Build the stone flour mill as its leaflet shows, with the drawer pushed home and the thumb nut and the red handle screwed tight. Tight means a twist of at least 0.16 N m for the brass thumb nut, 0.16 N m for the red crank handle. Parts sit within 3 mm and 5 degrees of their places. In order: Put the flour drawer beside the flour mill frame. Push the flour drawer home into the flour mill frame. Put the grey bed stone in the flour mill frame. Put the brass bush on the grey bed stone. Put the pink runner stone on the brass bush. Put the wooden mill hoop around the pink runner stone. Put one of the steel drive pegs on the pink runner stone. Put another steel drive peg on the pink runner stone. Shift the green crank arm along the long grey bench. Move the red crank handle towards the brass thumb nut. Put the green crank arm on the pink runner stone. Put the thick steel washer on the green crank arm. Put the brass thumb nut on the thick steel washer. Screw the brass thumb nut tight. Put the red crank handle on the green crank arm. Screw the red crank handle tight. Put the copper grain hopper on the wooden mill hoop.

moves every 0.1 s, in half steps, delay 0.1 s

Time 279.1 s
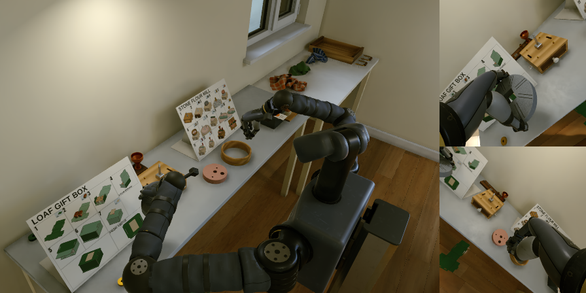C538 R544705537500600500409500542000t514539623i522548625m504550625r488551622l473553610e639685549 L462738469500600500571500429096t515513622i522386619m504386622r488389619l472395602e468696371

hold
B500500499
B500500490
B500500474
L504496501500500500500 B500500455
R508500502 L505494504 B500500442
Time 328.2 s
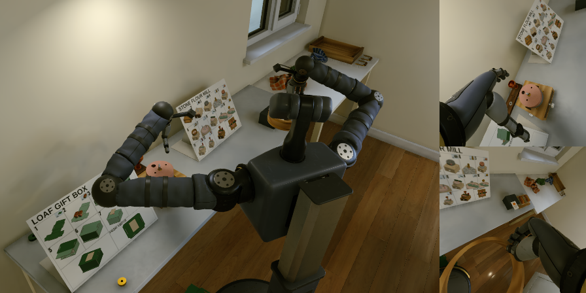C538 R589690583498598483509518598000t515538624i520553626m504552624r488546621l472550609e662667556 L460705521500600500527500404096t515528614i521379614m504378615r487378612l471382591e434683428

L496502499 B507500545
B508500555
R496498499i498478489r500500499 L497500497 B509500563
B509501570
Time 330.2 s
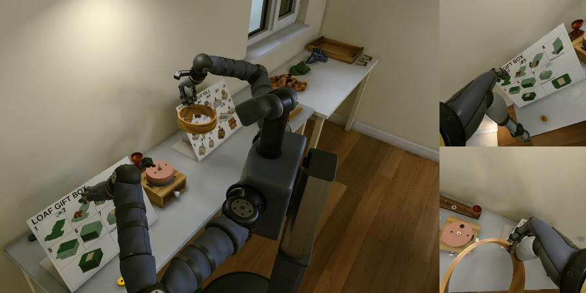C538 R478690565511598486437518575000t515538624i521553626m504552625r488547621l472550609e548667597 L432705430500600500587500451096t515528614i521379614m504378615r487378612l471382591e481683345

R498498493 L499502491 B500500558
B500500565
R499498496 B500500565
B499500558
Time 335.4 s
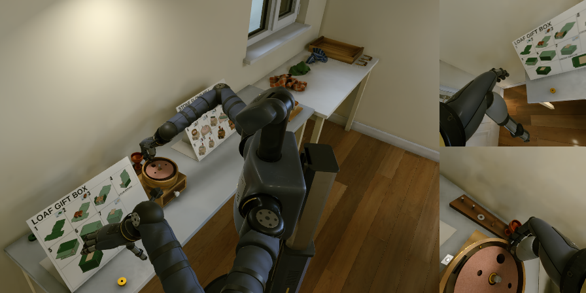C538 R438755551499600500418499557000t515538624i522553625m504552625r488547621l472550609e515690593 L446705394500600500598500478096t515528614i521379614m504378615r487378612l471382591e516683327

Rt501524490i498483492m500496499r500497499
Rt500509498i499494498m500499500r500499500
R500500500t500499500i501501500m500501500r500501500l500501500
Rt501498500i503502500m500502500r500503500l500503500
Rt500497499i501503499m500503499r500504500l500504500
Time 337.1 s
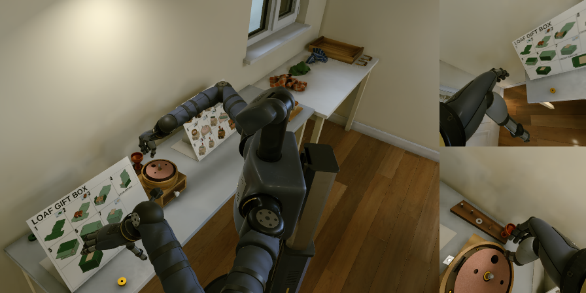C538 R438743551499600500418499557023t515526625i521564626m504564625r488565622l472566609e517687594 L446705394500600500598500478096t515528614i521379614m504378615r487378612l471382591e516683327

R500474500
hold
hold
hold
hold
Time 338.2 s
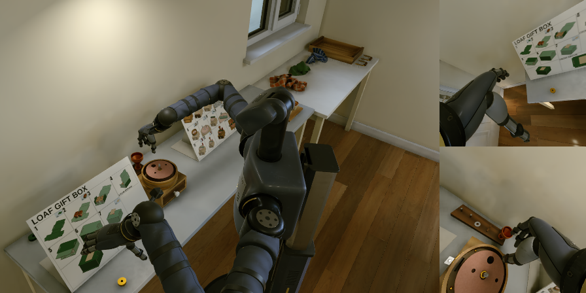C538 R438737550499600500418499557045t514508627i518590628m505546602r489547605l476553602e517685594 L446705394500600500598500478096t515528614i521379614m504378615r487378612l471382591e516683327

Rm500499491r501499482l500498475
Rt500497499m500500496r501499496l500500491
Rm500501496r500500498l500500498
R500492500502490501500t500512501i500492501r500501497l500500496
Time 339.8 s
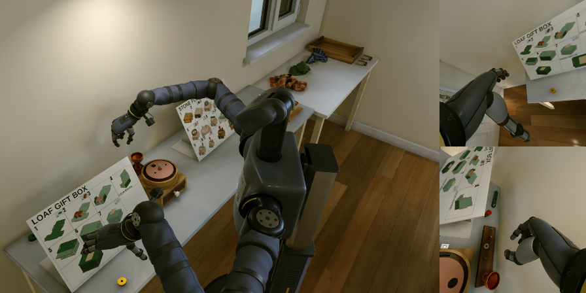C538 R413725537491599515415500448014t515527625i515568626m506544574r490540566l479539559e504681587 L446705394500600500598500478096t515528614i521379614m504378615r487378612l471382591e516683327

R432592462505464506500t500502500i500498500r499500500e437544452
R446608471503470505500t500507498i500493498m500500499r500500499e452552458
R457616476503476503500t500498501i500502501m500500501r500500501e460556459
R464614481503482503500m500500501e463560457
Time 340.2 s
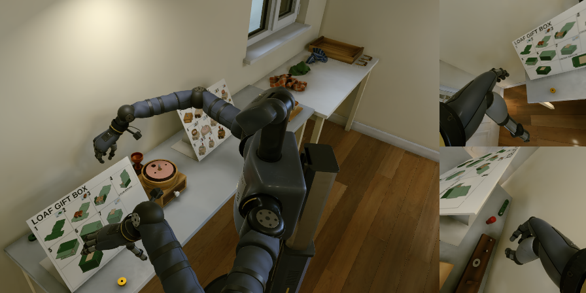C538 R397742528484598515432500426008t515531624i515563625m506544574r490540566l478539559e490689576 L446705394500600500598500478096t515528614i521379614m504378615r487378612l471382591e516684327

R468604482501484502500m500500501e471556458
R477586487501486502500t500499500
R484560491501490502500
R492536493r500500499
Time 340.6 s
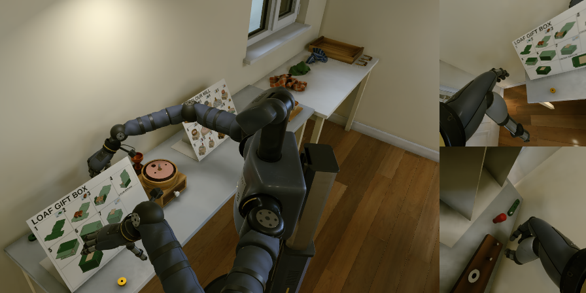C538 R390764525481597514442500419010t515529624i516564625m506544575r490540567l479539559e483700567 L446705394500600500598500478096t515528614i521379614m504378615r487378612l471382591e516683327

R497516497
hold
hold
hold
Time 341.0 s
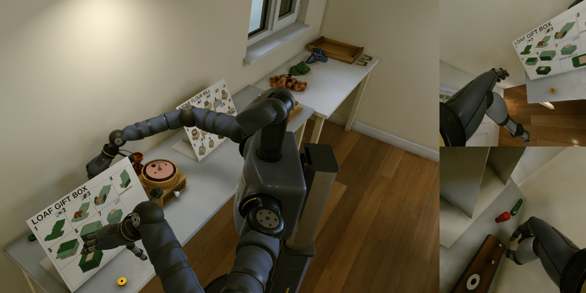C538 R389768524480597514444500417010t515529624i516564625m506544575r490540566l479539559e482703565 L446705394500600500598500478096t515528614i521379614m504378615r487378612l471382591e516683327

hold
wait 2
R502516501
R502532499
R501540498
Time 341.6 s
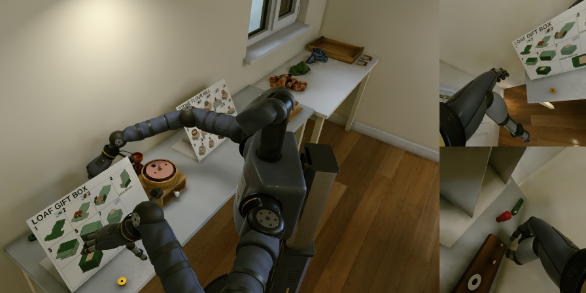C538 R389771524480597514443500418010t515529624i516564625m506544575r490540566l479539559e482704565 L446705394500600500598500478096t515528614i521379614m504378615r487378612l471382591e516683327

R498536499500498500500
R500532500
R502524501
R502514501
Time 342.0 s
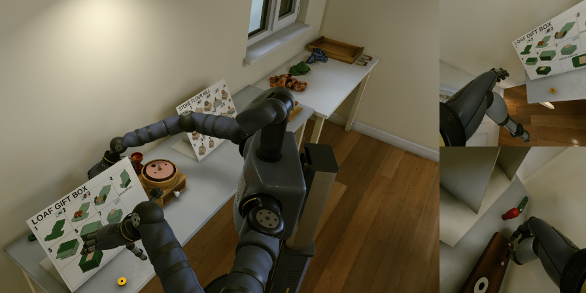C538 R389778524480597514444500417010t515529624i516564625m506544575r490540566l479539559e482708563 L446705394500600500598500478096t515528614i521379614m504378615r487378612l471382591e516683327

hold
hold
Rt500503500i500496500
Rt500504500i500495500
Ri500495500
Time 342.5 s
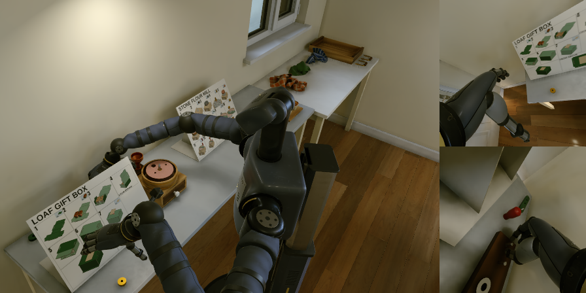C538 R389779524480597514444500417008t515531624i516563626m506544575r490540566l479539559e482710562 L446705394500600500598500478096t515528614i521379614m504378615r487378612l471382591e516683327

Rt499504500i500495500
Rt500503500i501495500
Rt500503500i501494500
Rt500504500i501494500
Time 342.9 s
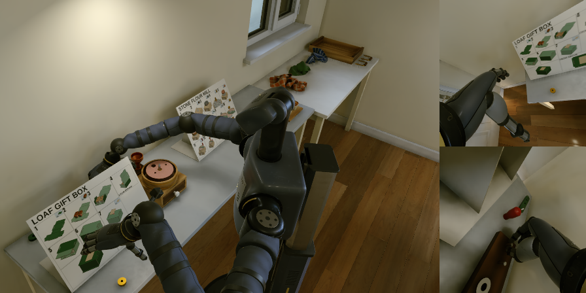C538 R389779524480597514444500417000t515535624i516557626m506544575r490540566l479539559e482710562 L446705394500600500598500478096t515528614i521379614m504378615r487378612l471382591e516683327

Rt500501500i500498499
R500500500t500504499i500494498m500500499
Rt501508497i502490496m500500497r500500497l500500498
Rt501513495i502490495l501500497
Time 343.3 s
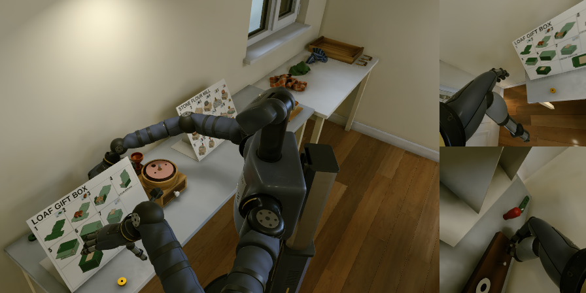C538 R389779524480597514444500417000t515534625i516553626m506544573r490540565l478539559e482709562 L446705393500600500598500478096t515528614i521379614m504378615r487378612l471382591e516683327

Rm500500497r500500497
Rm500500497r500500497l501501497
Rt501508498i501491496m500500497r500500497
Rt501503499i501493498m500500497r500500497l500500498
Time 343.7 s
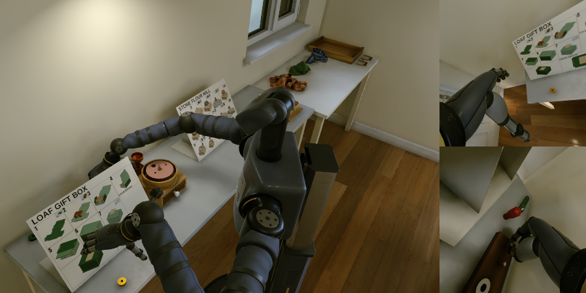C538 R389779524480597514444500417000t515537623i516555625m506544570r490540562l479540556e482710562 L446705394500600500598500478096t515528614i521379614m504378615r487378612l471382591e516683327

R500498500t501502500i501495499m500500497r500501498l500500498
R500486500m500500497l500501499
R500474500i501495498
R500464500t501505499r499501500
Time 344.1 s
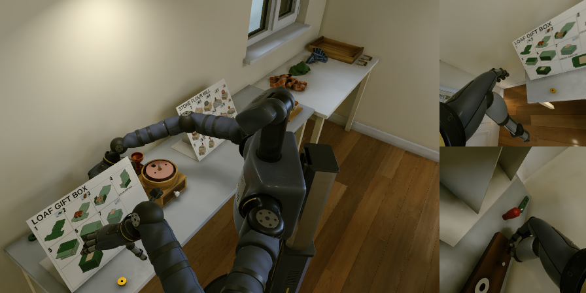C538 R389776524480597514444500417000t515535624i516554626m506544566r490541559l479541553e482708563 L446705394500600500598500478096t515528614i521379614m504378615r487378612l471382591e516683327

R502458501e499474510
R506442502500498500500e503464518
R511428505500494500500e508462523
R526414510498488499500e519462535
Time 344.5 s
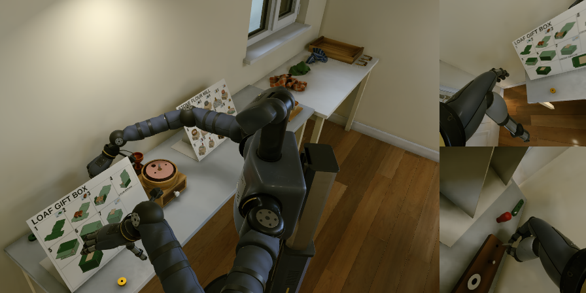C538 R390765524480597514446500416000t515536624i517555625m506544566r490541559l479541554e483701567 L446705394500600500598500478096t515528614i521379614m504378615r487378612l471382591e516683327

R540402514498482499500e530456545
R550396520500476500500m500500501
R556394521501474498500t502506498i501494498r500501499
R562396523501472498500t502507498i501493498m500500499l500500499
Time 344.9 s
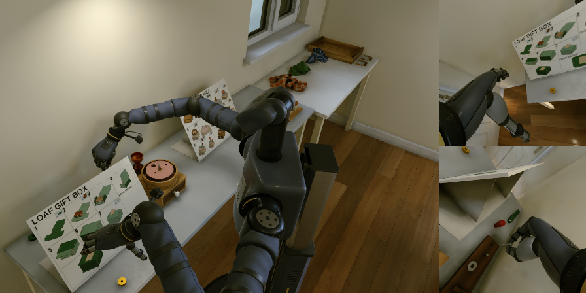C538 R398746527478597510457500410000t515536624i517555625m506544566r490541559l479541554e488695574 L446705394500600500598500478096t515528614i521379614m504378615r487378612l471382591e516683327

R572404526501470498500t501508497i501492497m500501498r500501498l500500498
R587420531499470498500t501509497i501490497m500500497r500501498e556474549
R600438537499470498500t501510497i502489496m500501498r500501498l500501498e567478548
R609460540499470498500m500500498e580492552
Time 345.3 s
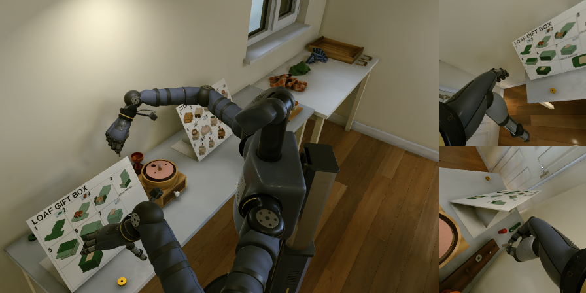C538 R417726534476597505480500402000t515537624i516554625m506545564r490543557l478541552e502687586 L446705394500600500598500478096t515528614i521379614m504378615r487378612l471382591e516683327

R615480541501470498500e584498547
R617496542501472498500m500500499r500500499
R615510541499472498500
R607534539499472498500
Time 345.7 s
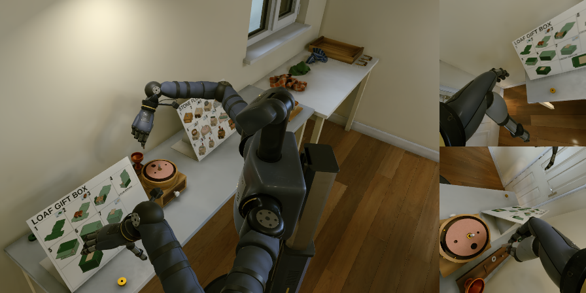C538 R442724542475597500500500400000t515537624i517554625m506545563r490543556l478542551e522688595 L446705394500600500598500478096t515528614i521379614m504378615r487378612l471382591e516683327

R594560533499472498500
R566578524499478498500
R538584514501484498500
R517572505501490498500t502509497i501491497
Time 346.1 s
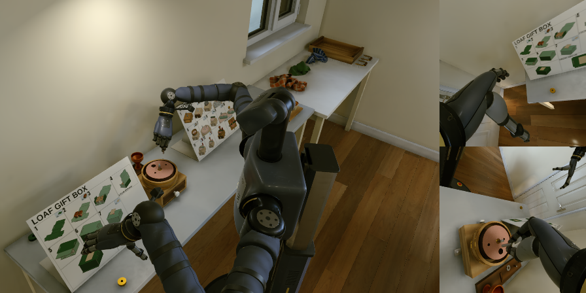C538 R456736547476597496515500401000t515537624i517554625m506545563r490543556l478542551e533690598 L447705394500600500598500478096t515528614i521379614m504378615r487378612l471382591e516683327

R506550502500494500500t501505498i500495498
R501526502t501504499i500496499m500500502r500500501l501499501
Rm500499503r500499502l501499502
R500500500r500499503
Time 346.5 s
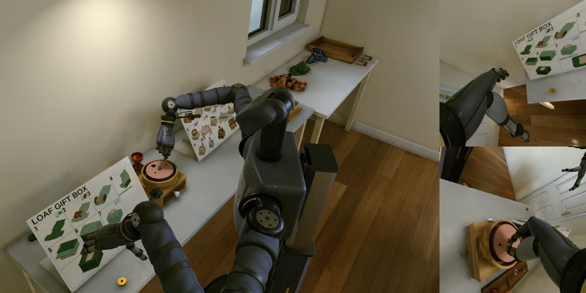C538 R457746547476597495519500402000t516536624i516555626m506545564r490543556l478541551e534691598 L446705394500600500598500478096t515528614i521379614m504378615r487378612l471382591e516683327

Rm500499502l501499502
hold
hold
R501506498495498496500
R501514498490498493500
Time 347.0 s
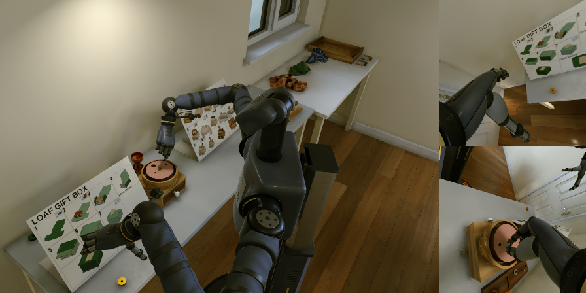C538 R457746547477597495519500402000t516536624i516555626m506544566r490542559l479540553e534692598 L446705394500600500598500478096t515528614i521379614m504378615r487378612l471382591e516683327

R501516498492498493500
R500514500
R500514500
R500512500
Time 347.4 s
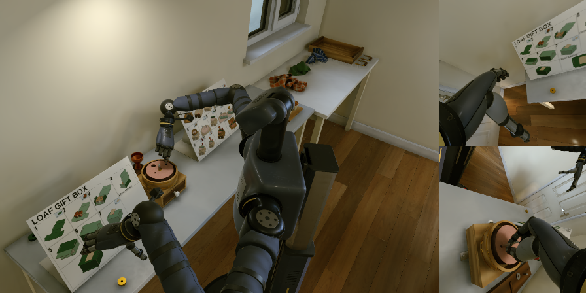C538 R457749547480598490520494402000t516536624i516555626m506544566r490542559l479540553e532693598 L446705394500600500598500478096t515528614i521379614m504378615r487378612l471382591e516683327

hold
R500502500
hold
hold
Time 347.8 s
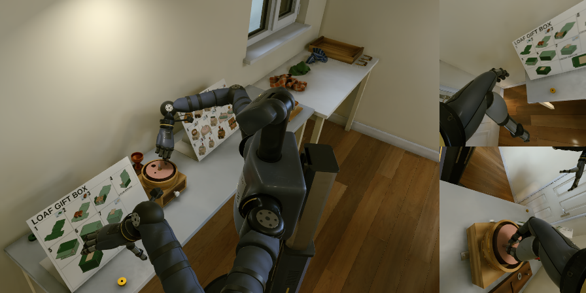C538 R457750547480598490520494402000t516536624i516555626m506544566r490542559l479540553e532693598 L446705394500600500598500478096t515528614i521379614m504378615r487378612l471382591e516683327

R500512500
R500520500
R500516500
hold
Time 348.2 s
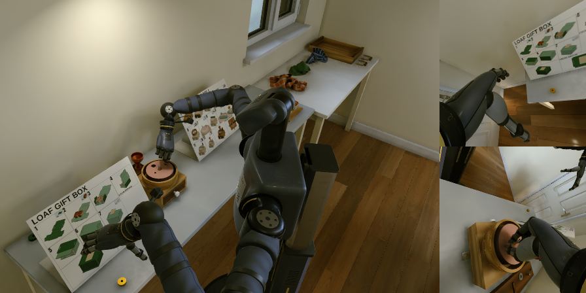C538 R457752547480598490520494402000t516536624i516555626m506544566r490542559l479540553e532693598 L446705394500600500598500478096t515528614i521379614m504378615r487378612l471382591e516683327

hold
hold
Rt500502499i500497499
Rt500501500i500500501
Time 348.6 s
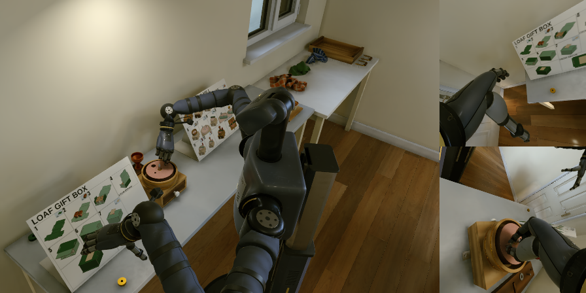C538 R457753547480598490520494402000t516536624i516555626m506544566r490542559l479540553e532693598 L446705394500600500598500478096t515528614i521379614m504378615r487378612l471382591e516683327

Rt500498500i500502500
Rt500497500i500503500
Rt500496500i500504499
Rt500494500i499509499m500500502r500500502l500500502
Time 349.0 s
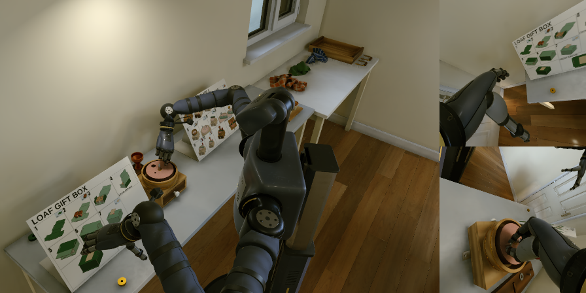C538 R457753547480598490520494402001t515534624i516556626m506544566r490542559l479540553e532693598 L446705394500600500598500478096t515528614i521379614m504378615r487378612l471382591e516683327

Rt500496500m500499503r500499504l500500503
Rt500498500i499505500m500498504r500499505l500500503
Rm500499504r500498503l500500503
Rm500500502r500500502
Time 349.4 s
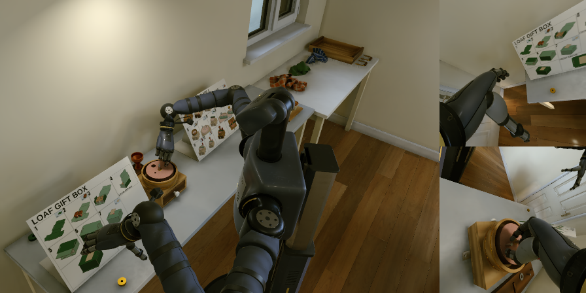C538 R457753547480598490520494402009t515529624i515564625m506543569r490541563l479540556e532693598 L446705394500600500598500478096t515528614i521379614m504378615r487378612l471382591e516683327

R500490500m500500502r500500502
R500474500m500501502l500500501
R500456500
R500442500e503482503
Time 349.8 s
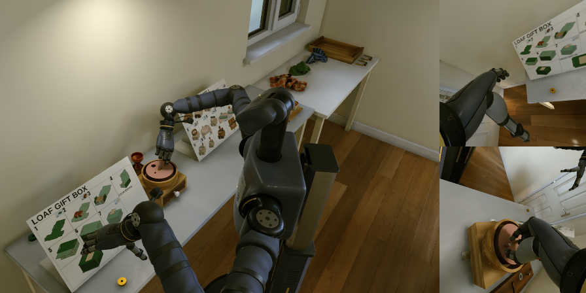C538 R457749547480598490520494402009t515529624i515565625m507543573r490540566l478540558e532693598 L446705394500600500598500478096t515528614i521379614m504378615r487378612l471382591e516683327

R502444501m500501501l500499501
R500452500
R501468498l501499501
hold
